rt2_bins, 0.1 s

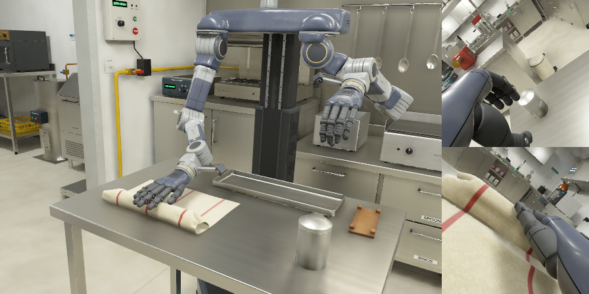R 620 10 -19, 48 4 -88, 88 4 48, 29, tips 56 104 74, 26 141 100, 4 155 100, -18 145 97, -40 123 85. L 437 379 225, 34 0 -94, -94 0 -34, 49, tips 15 -14 124, 21 -79 125, 4 -79 126, -12 -80 122, -28 -81 109. Base. Camera 1314 612 448, -82 -51 -28, -53 85 3

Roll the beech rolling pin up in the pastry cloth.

0 122 128 128 128 128 128 169 128 128 128 128 128 128 128 128 128 128 128 128 128 128 128 128 128 128 128 128 128 124 128 128 128 128 128 128 128 128 128 128 128 128 128 128 128 128 128 128
